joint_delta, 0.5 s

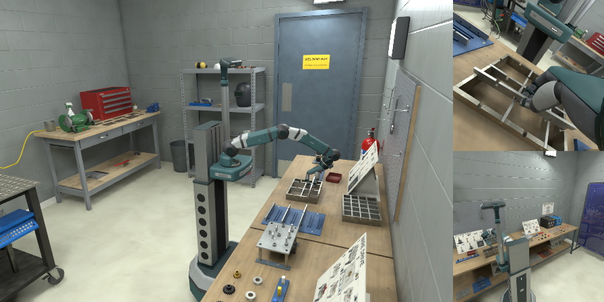R joints -22 65 56 99 -159, 548 171 61, 1 -23 -97, -100 -9 2, 1, tips 15 39 124, 21 55 125, 5 55 125. Torso joints 639. Base. Camera 895 -1626 900, -44 84 -32, 89 46 -3

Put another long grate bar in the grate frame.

R499506497496501499t501514495i499489495m500495498 B500500500
